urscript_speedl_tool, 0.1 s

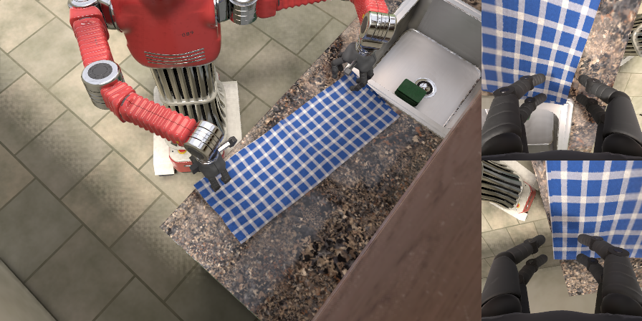R -83 1025 350, 0 100 0, 62 0 -78, 50, tips 18 -33 147, 18 33 147, -18 33 147, -18 -33 147. L 342 1022 673, -7 100 0, -78 -6 62, 50, tips 18 33 147, 18 -33 146, -18 -34 146, -18 33 146. Camera 1990, 0 93 36, 100 0 0

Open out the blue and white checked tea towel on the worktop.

speedl(in_tool([0.000, 0.000, 0.000, 0.00, 0.00, 0.00]), a=5) # right
rq_move(154) # right
set_thumb([0.000, 0.000, 0.000]) # right
set_index([0.000, 0.000, 0.000]) # right
set_middle([0.000, 0.000, 0.000]) # right
set_ring([0.000, 0.000, 0.000]) # right
speedl(in_tool([0.015, 0.039, 0.009, 0.13, -0.10, 0.38]), a=5) # left
rq_move(153) # left
set_thumb([0.000, 0.000, 0.000]) # left
set_index([0.000, 0.000, 0.000]) # left
set_middle([0.000, 0.000, 0.000]) # left
set_ring([0.000, 0.000, 0.000]) # left
